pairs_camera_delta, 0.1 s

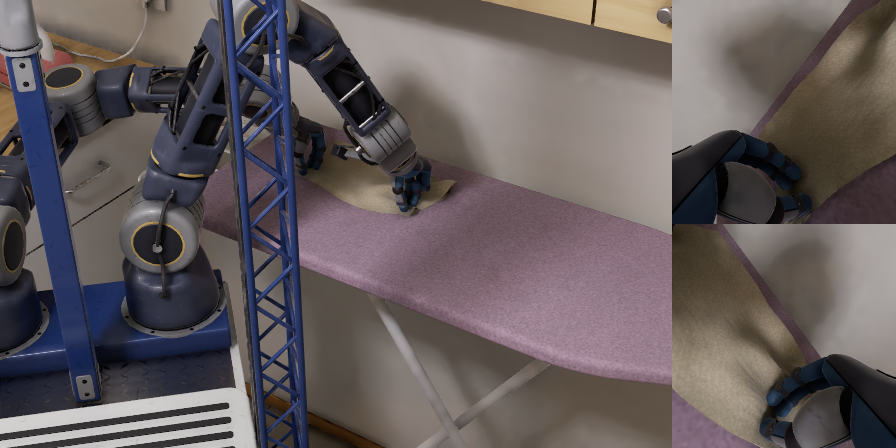R 119 -37 1890, 3 84 55, 54 -47 70, 9, tips 10 28 104, 19 49 104, 5 49 104, -9 34 53. L -49 -104 1996, 3 83 55, -59 46 -66, 13, tips 13 -26 105, 20 -52 105, 5 -53 105, -8 -34 56. Camera 1906, -3 -83 -55

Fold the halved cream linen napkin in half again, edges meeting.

R: position x=+1 y=-6 z=+14 rotation rx=+0.4 ry=-0.1 rz=-0.1 grip=-9 thumb thumb_x=+3 thumb_y=+11 thumb_z=-3 index index_x=+0 index_y=-2 index_z=-1 middle middle_x=+0 middle_y=-2 middle_z=-1 ring ring_x=+0 ring_y=+0 ring_z=-1 | L: position x=+0 y=+2 z=+1 rotation rx=-0.1 ry=-0.1 rz=+0.1 thumb thumb_x=+0 thumb_y=+0 thumb_z=-1 index index_x=+0 index_y=-1 index_z=+0 middle middle_x=+0 middle_y=+1 middle_z=-1 ring ring_x=+0 ring_y=+0 ring_z=+0
